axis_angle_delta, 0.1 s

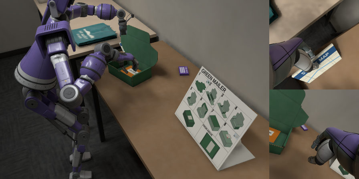R 431 -221 973, 21 5 -98, 95 25 21, 28, tips 15 26 125, 21 68 125, 4 68 125, -12 68 122. L 512 390 840, 20 -75 -63, 16 -61 78, 2, tips 16 -38 124, 20 -56 124, 4 -54 125, -12 -60 121. Base. Camera 274 -1629 1818, 10 82 -57, 98 -17 -7

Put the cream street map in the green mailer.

right position: 0.0 0.0 0.0; gripper: 2.8; thumb: 0.0 0.0 0.0; middle: 0.0 0.1 0.0; ring: 0.0 0.0 0.0
left position: 0.2 -0.7 1.0; rotation: -0.84 -0.06 -0.54 0.1; gripper: 0.0; thumb: 0.0 -1.1 -0.4; index: 0.0 0.4 -0.1; middle: 0.0 0.3 -0.1; ring: 0.0 0.0 0.0
